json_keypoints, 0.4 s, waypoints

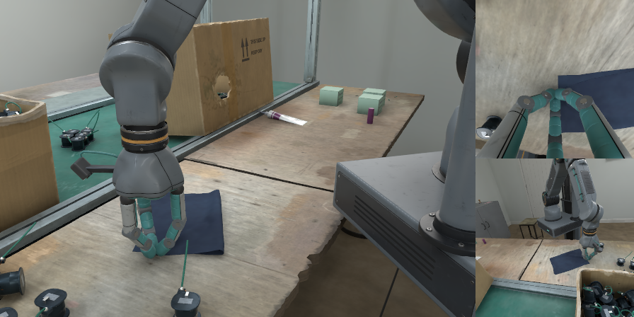R 142 491 777, 0 0 -100, 64 -77 0, 0, tips 0 -7 149, 7 4 148, -8 5 148. Camera -405 523 1115, 90 -26 -36, -27 -96 0
{"arm": {"points": [141.8, 491.0, 897.0, 135.7, 498.5, 777.0, 148.6, 483.2, 777.1], "thumb": [0.0, -6.7, 148.7], "index": [6.6, 4.2, 148.1], "middle": [-7.5, 5.2, 148.4]}}

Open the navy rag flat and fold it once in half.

{"arm": {"points": [142.5, 491.4, 904.5, 132.0, 503.8, 784.5, 152.8, 479.1, 784.5], "thumb": [0.0, 11.6, 138.5], "index": [-13.2, -7.7, 134.4], "middle": [13.3, -7.9, 134.3]}}
